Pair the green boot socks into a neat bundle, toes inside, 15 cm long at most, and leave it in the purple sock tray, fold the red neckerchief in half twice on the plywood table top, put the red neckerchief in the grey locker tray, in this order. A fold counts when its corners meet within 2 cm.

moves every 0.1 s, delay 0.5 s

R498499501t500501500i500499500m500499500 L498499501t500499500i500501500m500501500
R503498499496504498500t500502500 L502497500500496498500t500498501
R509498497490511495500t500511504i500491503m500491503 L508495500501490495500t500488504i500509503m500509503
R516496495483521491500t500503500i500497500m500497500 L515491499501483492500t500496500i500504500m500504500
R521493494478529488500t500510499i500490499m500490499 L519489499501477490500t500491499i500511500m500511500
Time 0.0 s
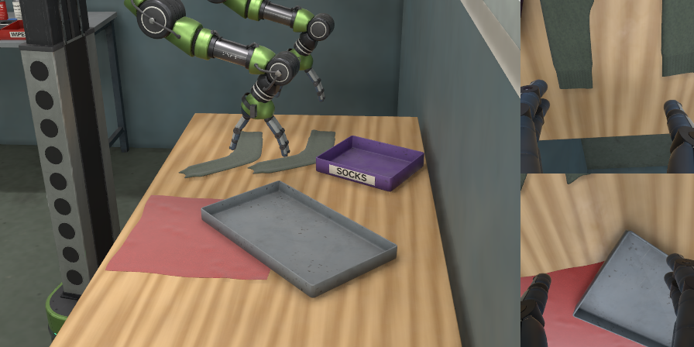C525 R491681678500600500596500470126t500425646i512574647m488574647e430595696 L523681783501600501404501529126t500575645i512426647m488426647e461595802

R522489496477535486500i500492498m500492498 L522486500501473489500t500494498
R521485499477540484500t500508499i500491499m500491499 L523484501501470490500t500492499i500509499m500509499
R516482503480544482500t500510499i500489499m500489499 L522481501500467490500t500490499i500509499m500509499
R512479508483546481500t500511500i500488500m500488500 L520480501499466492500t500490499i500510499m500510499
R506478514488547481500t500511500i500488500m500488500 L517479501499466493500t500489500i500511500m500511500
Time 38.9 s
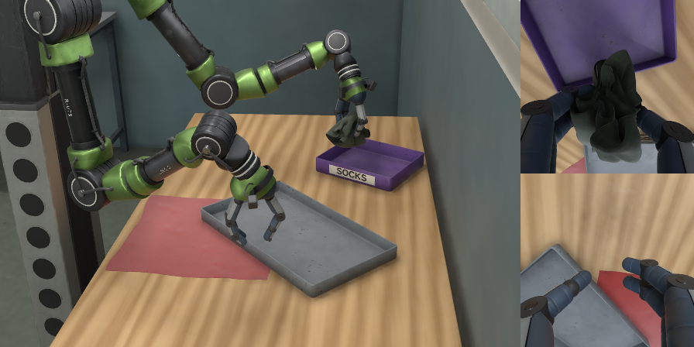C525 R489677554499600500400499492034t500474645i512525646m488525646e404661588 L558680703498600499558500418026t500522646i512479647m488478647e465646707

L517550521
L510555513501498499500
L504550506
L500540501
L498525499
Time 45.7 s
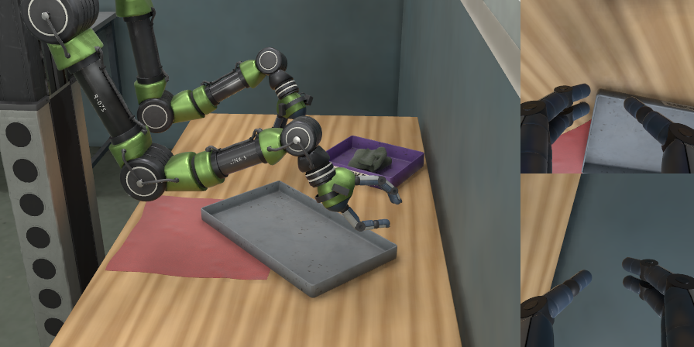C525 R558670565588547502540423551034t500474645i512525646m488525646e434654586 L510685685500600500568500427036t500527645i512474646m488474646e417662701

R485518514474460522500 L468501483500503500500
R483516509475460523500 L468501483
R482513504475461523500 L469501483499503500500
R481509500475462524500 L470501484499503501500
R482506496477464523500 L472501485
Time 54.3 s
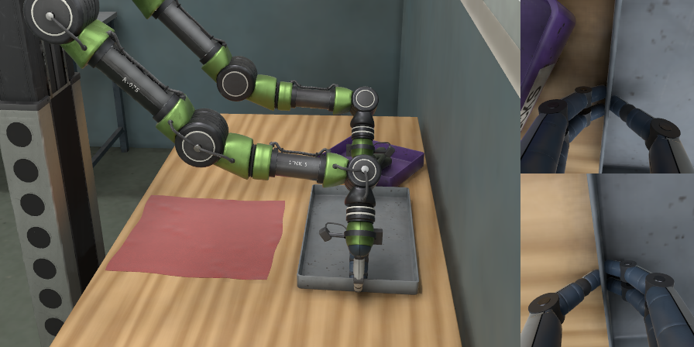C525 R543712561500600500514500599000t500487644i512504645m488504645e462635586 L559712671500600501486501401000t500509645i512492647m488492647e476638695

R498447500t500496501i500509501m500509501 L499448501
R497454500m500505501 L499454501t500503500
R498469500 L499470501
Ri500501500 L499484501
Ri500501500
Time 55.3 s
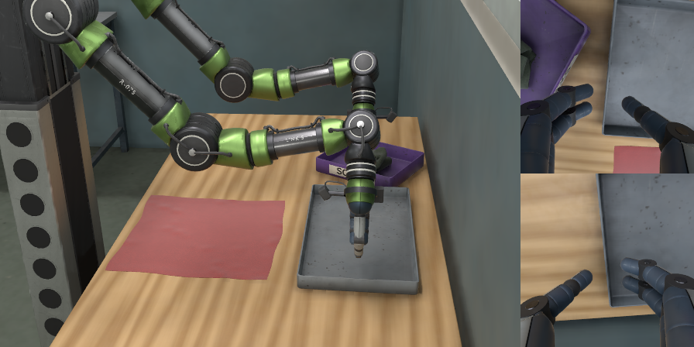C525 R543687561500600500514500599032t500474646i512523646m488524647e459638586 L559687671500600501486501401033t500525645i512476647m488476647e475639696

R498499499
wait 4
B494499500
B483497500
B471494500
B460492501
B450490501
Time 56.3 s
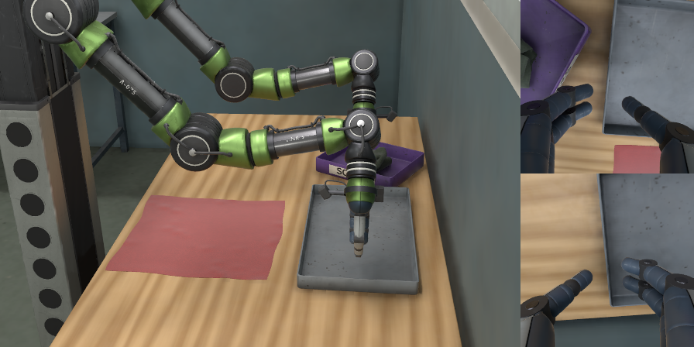C525 R543687561500600500514500599032t500474646i512524646m488524647e459638586 L559687671499600501486501401033t500526645i512476647m488476647e475639696

B442489501
B437488500
B435487500
B435487501
B437487501
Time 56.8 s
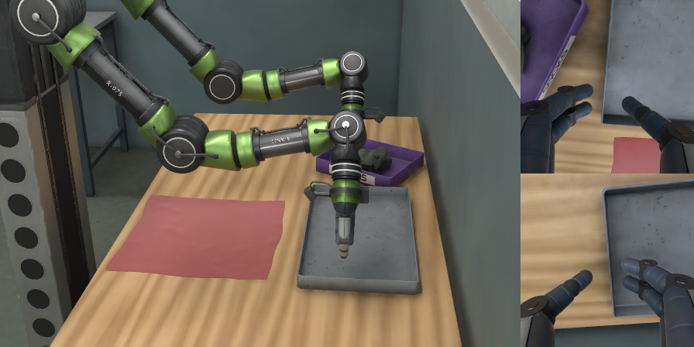C525 R529687561500600500514500599032t500474646i512524646m488524647e442638586 L546687671499600501486501401033t500526645i512476647m488476647e458640695

B441488501
B447490500
B456492500
B466494500
B478496501
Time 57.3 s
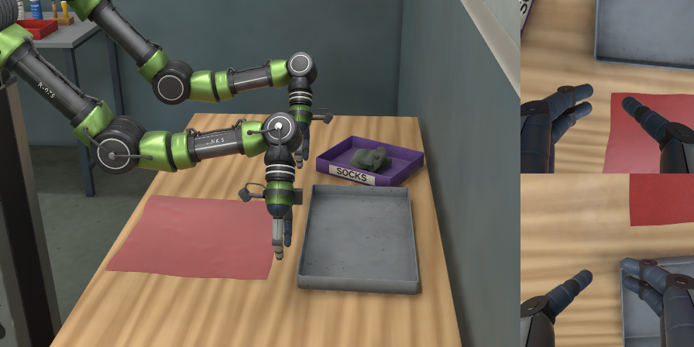C525 R495687560500600500514500599032t500474646i512524646m488524647e409638585 L512687670499600501487501401033t500526645i512476647m488476647e424639694

B490498501
hold
hold
hold
hold
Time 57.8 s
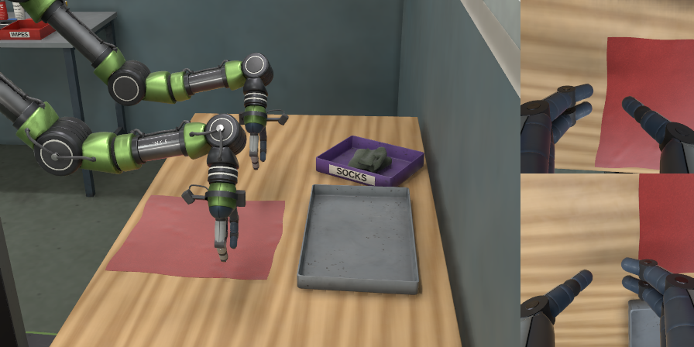C525 R471687559500600500514500599032t500474646i512524646m488524647e387637584 L487686670500600501487501401033t500526645i512476647m488476647e403639694

hold
hold
hold
hold
hold
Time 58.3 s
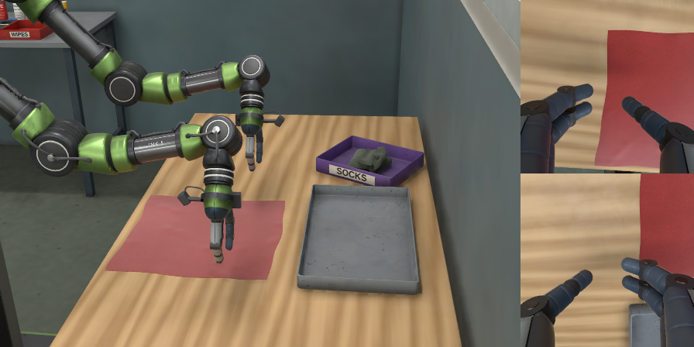C525 R471688559500600500514500599032t500474646i512524646m488524647e387637584 L487687670499600501487501401033t500526645i512476647m488476647e402639694

hold
hold
R495498503500497500500 L503500500501507493500
R492498505500494500500t500497500i500503500m500503500 L509502499502515485500t500503500i500497500m500497500
R488499508500491500500 L515503497503523477500
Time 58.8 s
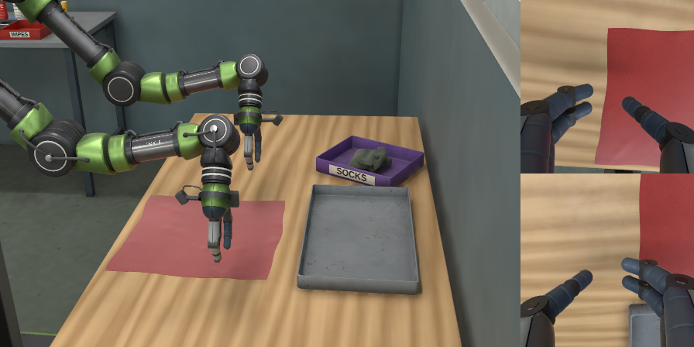C525 R470687559500600500514500599032t500474646i512524646m488524647e387638584 L486687670499600501487501401033t500526645i512476647m488476647e402639694

R485499510500489500500t500496500i500504500m500504500 L518502494504529472500t500503500i500496500m500497500
R482499511500487500500 L519498491506533468500t500502500m500498500
R482498512500486500500t500497500i500504500m500504500 L517496488507537467500t500503500i500496500m500497500
R481498512500485500500 L514493484508539467500t500503500
R481498512500485500500t500497500i500503500m500504500 L510491481509540467500t500504500i500497500m500496500
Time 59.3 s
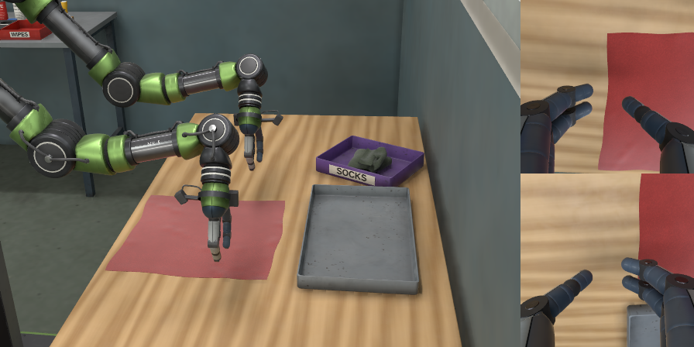C525 R469687560500600500511500599033t500474646i512525646m488525647e385639584 L488687670506600502481503402034t500526645i512475647m488475647e401640693

R481499512500486500500i500502500 L505489479510540468500i500498500
R482499513500486500500t500496500i500503500m500503500 L501487478510541469500t500503500i500497500m500496500
R482499513500486500500t500497500i500503500 L495486477511541470500i500497500
R482498513500485500500t500496500i500504500m500503500 L489486476512542471500t500503500i500496500m500496500
R482498512500485500500m500503500 L484486475514542472500t500503500
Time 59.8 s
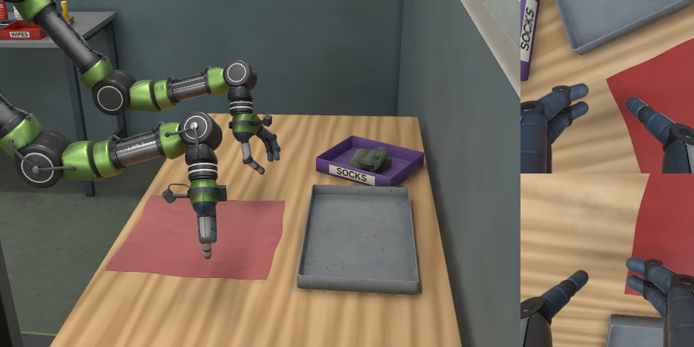C525 R462686565500600500491500600044t500469646i512530646m488530647e374647587 L497686665551586496441531426044t500531646i512470647m488470647e392646692

R481498512500485500500t500497500i500504500m500504500 L479488474515543472500t500504500i500496500m500497500
R481498512501486500500 L474489474516543474500
R481499512500486500500t500497500i500504500m500504500 L469491475517543475500t500504500i500496500m500496500
R481499512500486500500t500497500 L465493478518543476500
R481499511500485500500t500496500i500504500m500504500 L462497480519543477500t500504500i500496500m500496500
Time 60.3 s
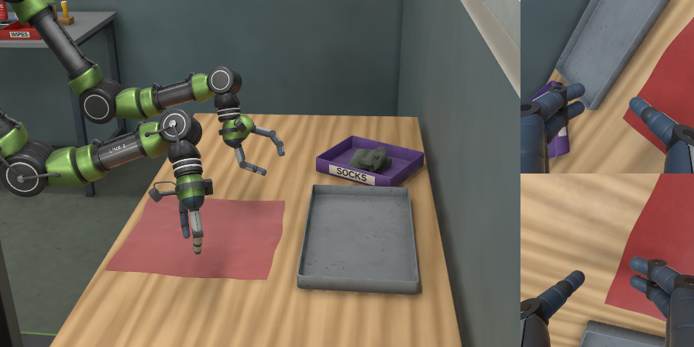C525 R454686569500600500470500595053t500464646i512534646m488534647e365652589 L497680655574560469433569473053t500535645i512466647m488465647e383651691

R481499511500485500500 L459500484520543477500
R481499511501486500500 L457503489521543478500
R481499512500486500500 L454506495522543480500
R482499512500486500500 L453507500523543481500
R482499512500486500500 L454509506524542482500
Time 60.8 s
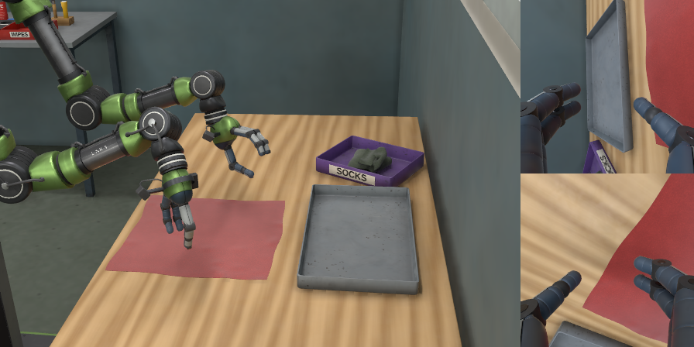C525 R448686574500600500453500588060t500461646i512539646m488538647e357656589 L487676644566547441458588523061t500540645i512461647m488462647e376655691

R482499512501485500500 L455511511526542482500
R482498512501485500500 L457512517527542483500
R481498512500485500500 L458512522528542484500
R481498512500486500500 L460511527529541485500
R481498512500486500500 L462510531530540486500
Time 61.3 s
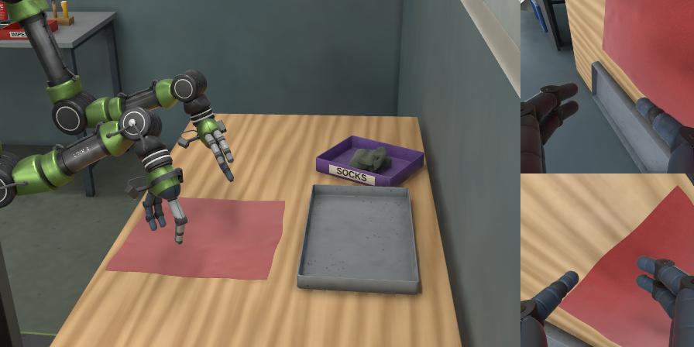C525 R439685579500600500434500575066t500458646i512541646m488541647e346659590 L467678639534554423517577562066t500542645i512459647m488459647e364659692

R481498512500486500500 L466507535532540487500
R481498512500486500500 L470505539533539488500
R482499512500486500500 L475501541533537489500
R483499511501487500500 L478499542531534490500
R485498510501488500500 L483495539528530492500
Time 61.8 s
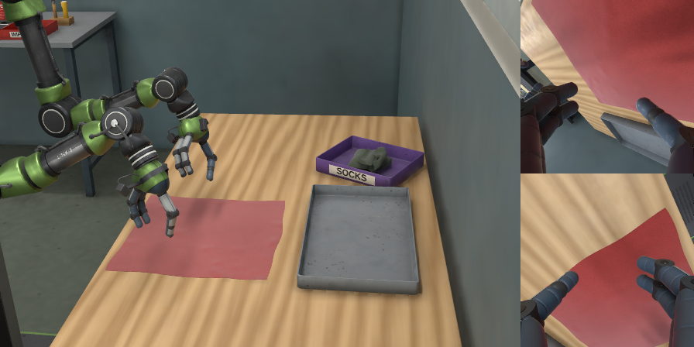C525 R432685583500600500419500559066t500458646i512541646m488541647e337661590 L448684647506579439570541559066t500542645i512459647m488459647e354661695

R487498508500490500500 L487494534525525494500
L492494522517516496500
R495499503500497500500
R498500501 L498498504503503499500
hold
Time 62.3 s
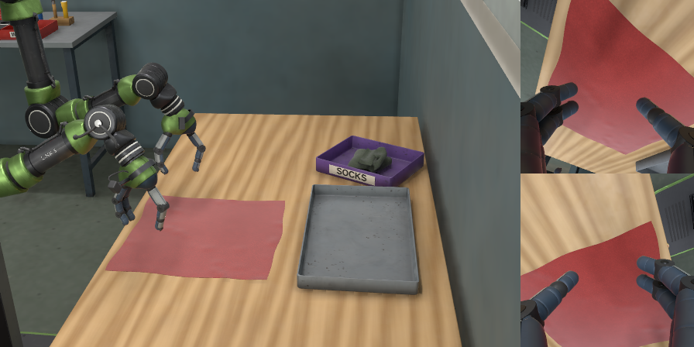C525 R425685587500600500410500544066t500458646i512541646m488541647e330661590 L437686662497597476595510528066t500542645i512459647m488459647e346661697

hold
hold
R498513501500500499500 L497513499499500499500
R497527503500500497500 L496528499499500498500
R496543504499500496500 L494544499499500496500
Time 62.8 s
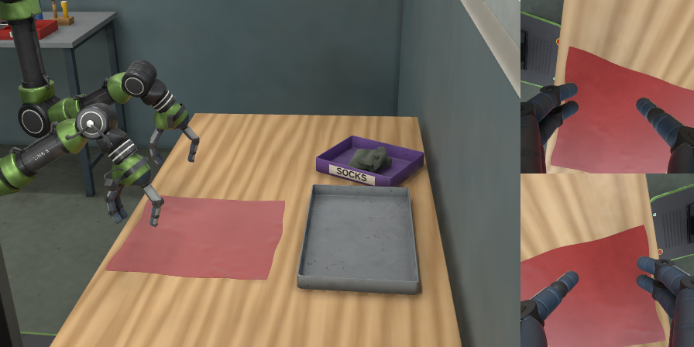C525 R422684589500600500406500535066t500458646i512541646m488541647e326662590 L434684672500600499600500507066t500542645i512459647m488459647e342662698

R496551504499500494500 L494551500499500495500
R496554504499500494500 L494554500499500494500
R496552503499500494500 L496551501499500495500
R497543502 L497542501499500496500
R497532501 L497531501
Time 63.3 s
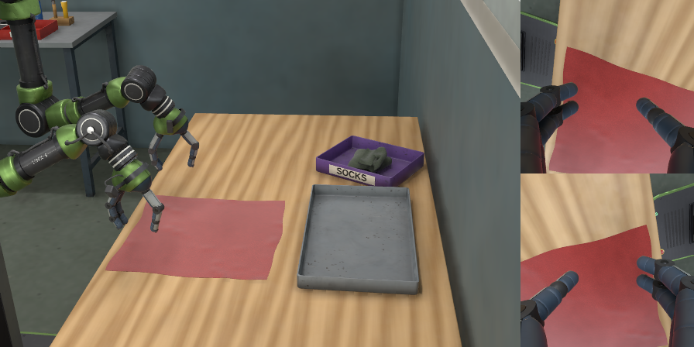C525 R422690590501600500407501535066t500458646i512541646m488541647e324662589 L433690672501600499600499506066t500542645i512459647m488459647e340662699

R492518502 L493518502
R485508503 L486508503
R476505505 L478504504
R470504506 L472504505
R469504506 L472503506m500496500
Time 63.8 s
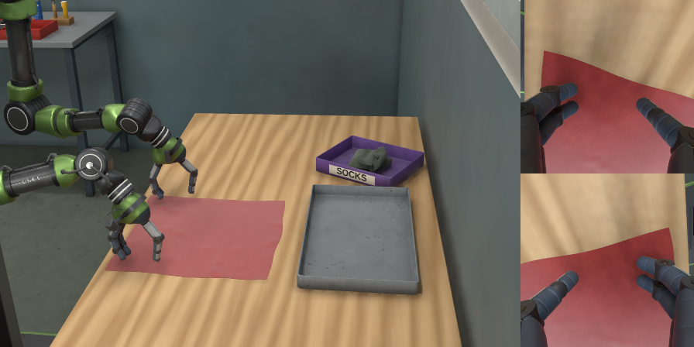C525 R421710591508600499407508536066t500458646i512541646m488541647e315661588 L432710672507600498600493506066t500542645i512459647m488459647e331661702

R473502504i500505502m500505501 L475502505i500496501
R480496503500500498500i500506502 L481496504500500498500i500494501m500495500
R486488502499500496500t500497500i500510502m500509501 L485488503499500496500t500503500i500491501m500492500
R484479502499500492500t500495500i500513501m500510500 L484479504499500492500t500505500i500488501m500492500
R479473502498500489500t500496500i500507500m500504500 L479473505498500489500t500504500i500495500m500496500
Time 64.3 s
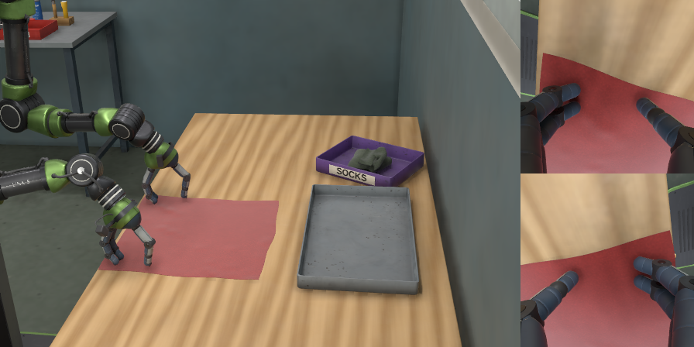C525 R414713593508600499407508536062t500458646i512537645m488538646e309660587 L426712673508600497600493506063t500542645i512462646m488462646e326660705

R470478503498500487500t500490500i500508499m500508500 L470478507498500487500t500510500i500491499m500491500
R465489504497500486500t500488500i500508499m500509500 L466489509497500486500t500511500i500491499m500490500
R468506504497500486500 L469506508498500486500i500493500m500492500
R476521503498500488500 L477521506498500488500
R487534502499500492500i500501500 L488533502499500492500i500499500
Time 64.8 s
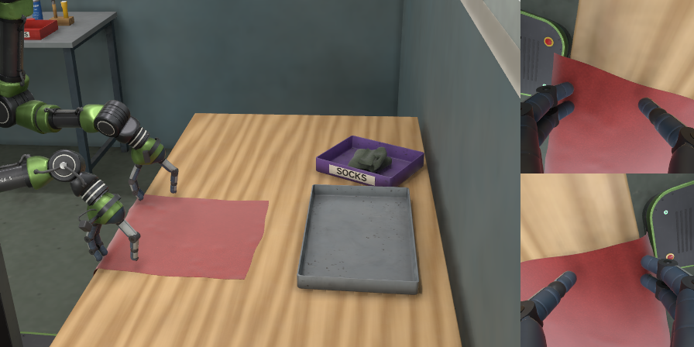C525 R407709593514599498407513536075t500455646i512548648m488547647e300658585 L418709674513599497599488506075t500546646i512453647m488454646e317658709

R498538501 L497537501499500496500
R507532499 L507531499
R515521498 L514521498
R520511496 L520510497
R522504496t500504500i500496500m500497500 L522503497t500496500i500504500m500505500
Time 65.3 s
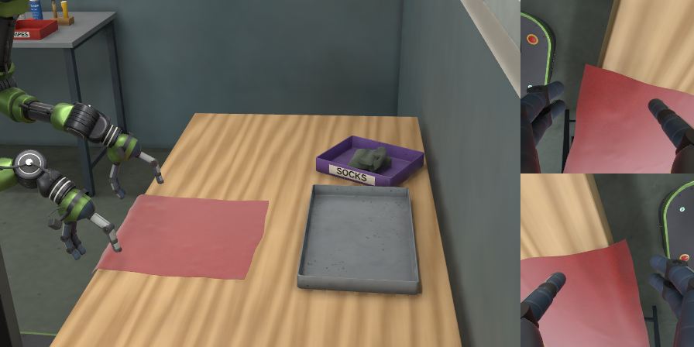C525 R394710594533594495412532535096t500443646i512556647m488556647e282650573 L406710677532595494595468507096t500557646i512444647m488444646e301649724

R516497498t500505500i500495500m500496500 L516496497t500495500i500505500
R507493500t500509500i500492500m500492500 L507492497t500492500i500509500m500509500
R499488503t500512500i500488500m500489500 L498487498t500488500i500512500m500512500
R494484504t500512500i500488500m500489500 L492484498t500488500i500512500m500512500
R491483505t500512500i500488500m500488500 L489483499t500488500i500512500m500512500
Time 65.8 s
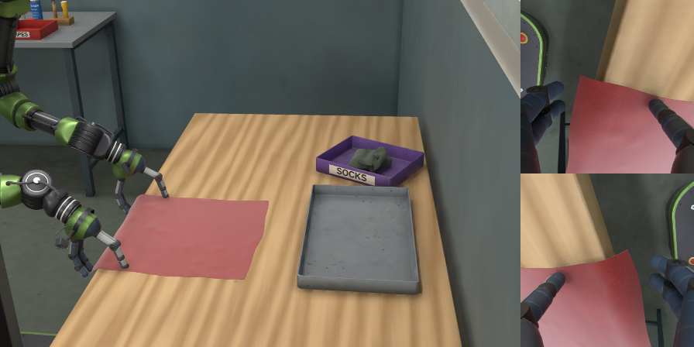C525 R399718594534594495412534535096t500442646i512556647m488556647e285652576 L411718676533594494594467507096t500557646i512444647m488444646e304651721

R491484504t500512500i500488500m500488500 L488485499t500488500i500512500m500512500
R492487503t500512500i500488500m500488500 L490488499t500488500i500512500m500512500
R494491503t500512500i500488500m500488500 L492491498t500488500i500512500m500512500
R495494504t500512500i500488500m500488500 L494494498t500488500i500512500m500512500
R495497503t500505500i500495500m500494500 L494497499t500495500i500505500m500505500
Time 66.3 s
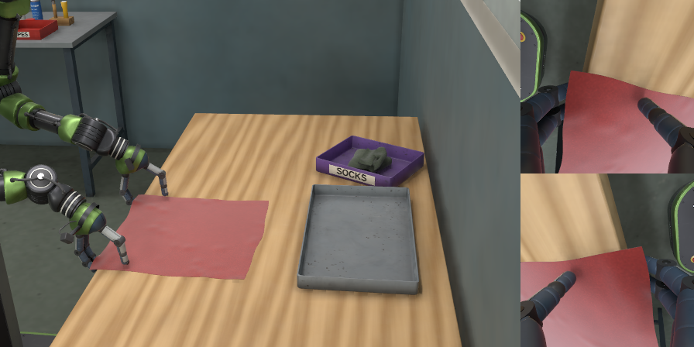C525 R401714595534594495412533535065t500459646i512540647m488542647e286653576 L412713675533594494594467507063t500541646i512460646m488461646e305652720

R494499503t500505500i500495500m500494500 L493499499t500495500i500505500m500505500
R494500503t500505500i500495500m500494500 L493500500t500495500i500505500m500505500
R495500503t500505500i500495500 L495500500t500495500
Rt500505500i500495500m500494500 Lt500495500i500505500m500505500
Rt500505500i500495500m500494500 Lt500495500i500505500m500505500
